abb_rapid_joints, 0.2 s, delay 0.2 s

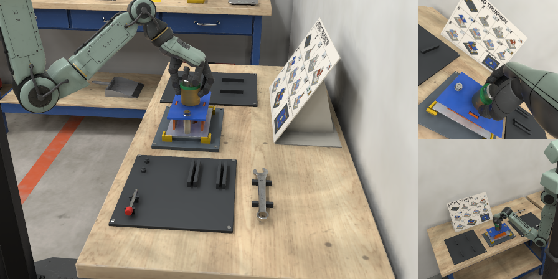R joints -35 -2 128 -20 -92 27, 470 207 979, 2 1 -100, 100 2 2, 46, tips 19 22 149, 31 88 150, 7 86 150, -13 51 68. Torso joints 731. Base. Camera 643 -1076 1512, -8 88 -47, 100 10 1
MoveAbsJ [-35.0,-2.4,128.0,-20.1,-92.1,27.2], vmax, fine, tool0;
g_MoveTo 46.3;
Set_thumb [18.7,21.6,148.7];
Set_index [31.2,87.8,150.0];
Set_middle [7.2,86.1,149.8];
Set_ring [-13.4,51.3,67.6];
Set_torso [731.3];
Set_base [0.0,0.0,0.0];

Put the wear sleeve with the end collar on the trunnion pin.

MoveAbsJ [-35.1,-2.5,127.9,-20.1,-91.6,27.3], vmax, fine, tool0;
g_MoveTo 31.3;
Set_thumb [22.7,48.6,142.7];
Set_index [28.2,74.8,147.0];
Set_middle [8.2,75.1,146.8];
Set_ring [-13.3,50.5,68.0];
